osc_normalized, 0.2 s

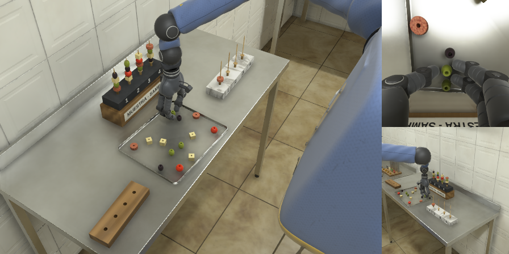R 749 -219 31, 0 0 -100, 2 100 0, 22, tips 0 -23 176, 15 21 178, -15 21 178. Base. Camera 46 667 1070, 41 -58 -71, -82 -58 0

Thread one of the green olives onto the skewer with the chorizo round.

[0.002, 0.003, -0.008, 0.000, 0.000, 0.000, 0.72, 0.000, 0.000, 0.000, 0.000, 0.000, 0.000, 0.000, 0.000, 0.000, 0.000, 0.000, 0.000]
